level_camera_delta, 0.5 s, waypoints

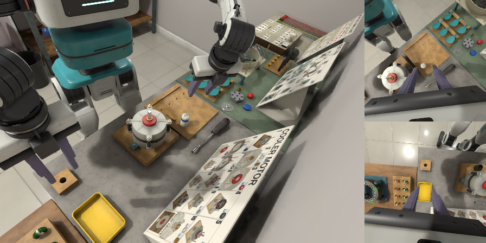R -210 453 209, 0 100 0, 69 0 72, 39. L 117 449 510, -11 93 34, 95 1 30, 50. Base. Camera 654, 10 76 64, 99 -13 0

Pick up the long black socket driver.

R500500500 L555538515514414511500 B500500500
